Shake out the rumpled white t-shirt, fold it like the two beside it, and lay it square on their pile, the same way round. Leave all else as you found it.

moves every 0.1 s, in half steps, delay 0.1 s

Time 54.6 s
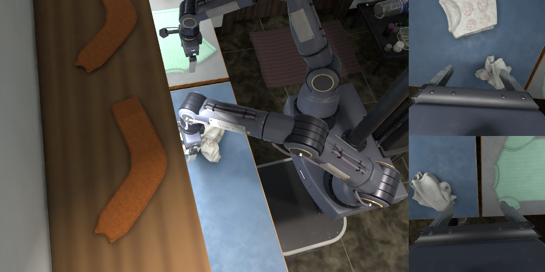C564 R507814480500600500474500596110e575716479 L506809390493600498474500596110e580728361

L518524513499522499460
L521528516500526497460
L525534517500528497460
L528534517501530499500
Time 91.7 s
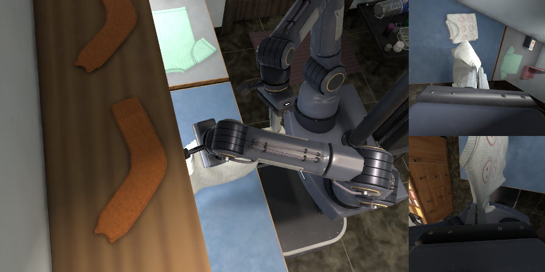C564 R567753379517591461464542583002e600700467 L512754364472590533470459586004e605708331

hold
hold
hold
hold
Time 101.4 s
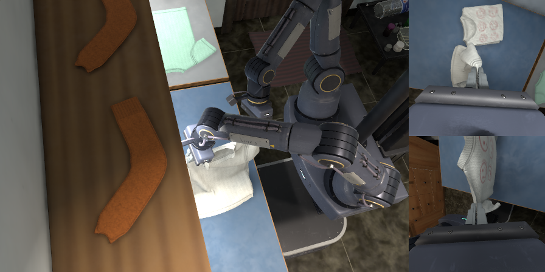C564 R561798395505590456459542581002e598702471 L509798373478598499463493593004e592715349

L501498499
hold
L503498497
hold
hold
L501498499
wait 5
R500506508 L500506508
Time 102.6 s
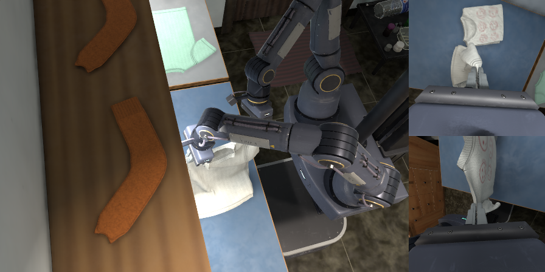C564 R561798395505590456459542581002e599702471 L509798373478598499463493593004e592715349

R497516520499502501500 L497514517
R493526530 L491524528
R489532537500504500500 L487534535
R487536538 L484536538499498501500
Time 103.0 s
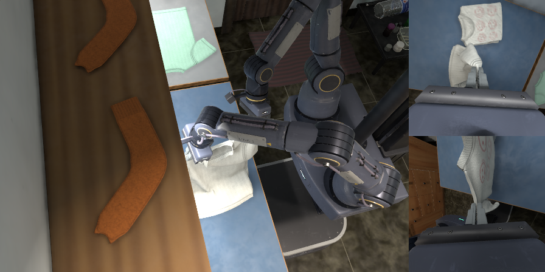C564 R560802399505589456460542581002e598702472 L508802376478598499463493593004e589717351

R487538538 L486536540
R487536538501504501500 L487536538497500500500
R489536540 L489538537497500500500
R487538538500504500500 L487536538
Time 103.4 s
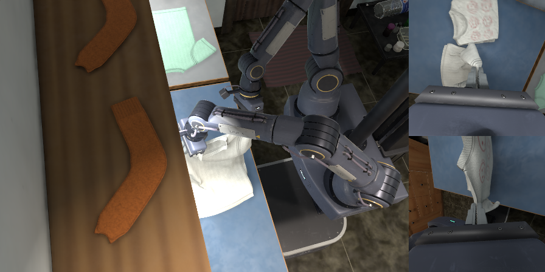C564 R556810407504590456462542582002e595704473 L504810385479598497462494592004e584723358

R489536537 L487536538499500501500
R487536538501504499500 L486538537
R489532537 L487534535499500501500
R490526530501502501500 L491526528
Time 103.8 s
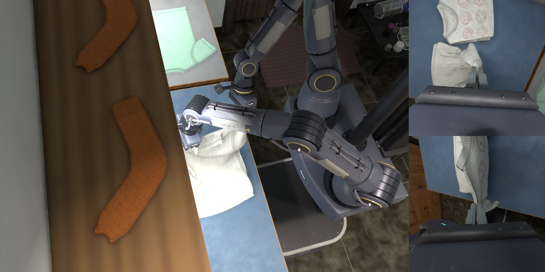C564 R553818416503589455464542583002e590706475 L501819394478598496462495593004e579731365

R496520521 L496518521499500501500
R500510508 L499508510
hold
hold
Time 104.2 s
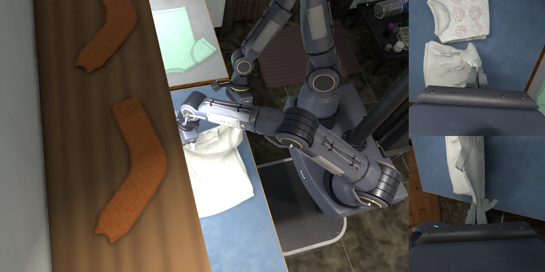C564 R551823421502590456464542583002e587708477 L499823399478597495462496593004e577736370

hold
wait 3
R503496497
hold
R503498497
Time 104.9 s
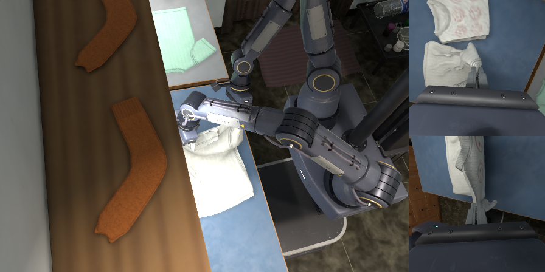C564 R551823421502590456464542584002e587708477 L499823399478597495462496593004e577736370

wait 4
L503498497
R503498497 B500499500
R503498494 L503498494 B500498500
R504500493 L503498492 B500497500
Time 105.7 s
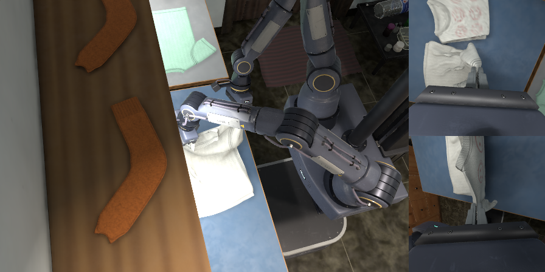C564 R551823420502590456464542584002e587708477 L499823399478597495462496593004e577736370

R506500492 L504498490 B500496500
R506498489 L506498489 B500495500
R507498487 L506498486 B500494500
R507498484 L507498484 B501493500
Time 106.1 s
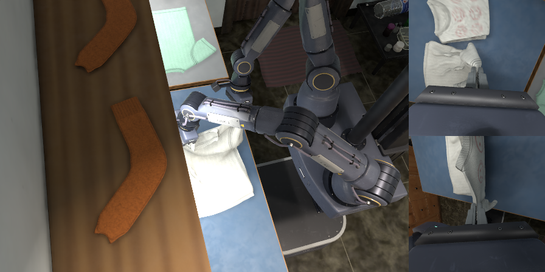C564 R551823420502590456464542584002e586708478 L499823399478597495462496593004e577735370

R507498484 L507498484 B501492500
R507498482 L506498483 B500491500
R509498480 L509498480 B500490500
R510498479 L510498479 B500490500
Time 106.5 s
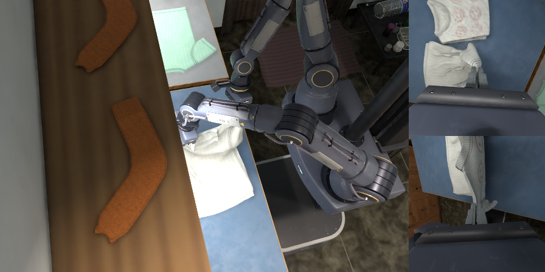C564 R551823420502590456464542584002e584708480 L499823399478597495462496593004e576733372

R510500476 L510500476 B501489500
R510500476 L509498475 B501488500
R509498477 L509498475 B500487500
R510498476 L510498473 B500487500
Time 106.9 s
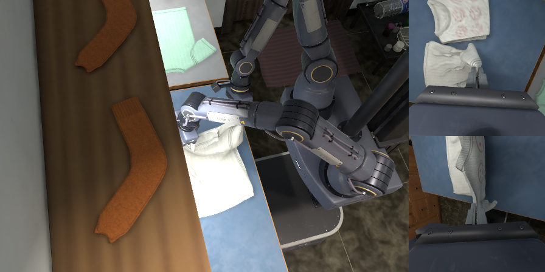C564 R551823420502590456464542584002e580708482 L499823398478597495462496593004e576730373

R511498472 L511496472 B501486500
R511498469 L510498470 B501486500
R511498469 L510498470 B500485500
R513498470 L511498469 B500485500
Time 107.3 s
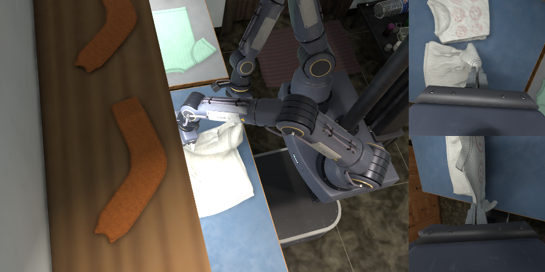C564 R551823420502590456464542584002e577708485 L499823398478597495462496593004e575728375

R513498470 L513498468 B501484500
R511500469 L511498466 B501484500
R511500466 L511500466 B501483500
R514498466 L513498468 B501483500
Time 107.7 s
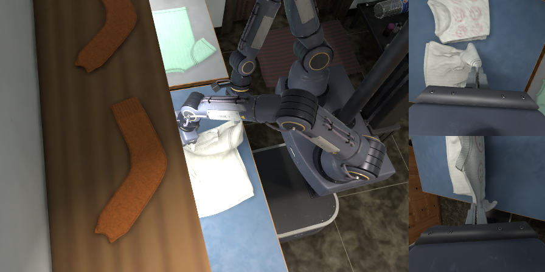C564 R551823420502590456464542584002e573708487 L499823398478597495462496593004e575725378

R513498468 L513498468 B501483500
R511498466 L511498466 B500483500
R511498466 L511498466e504494473 B500483500
R513498468 L513498468 B501484500
